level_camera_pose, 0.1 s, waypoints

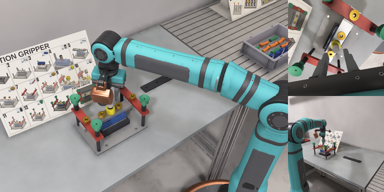R -87 856 830, 0 100 0, 98 0 -18, 38. Base. Camera 1031, 3 72 70, 100 -4 0
R478714458500600500598500482038 B500500500

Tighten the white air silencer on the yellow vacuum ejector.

R478715458500600500600499506038
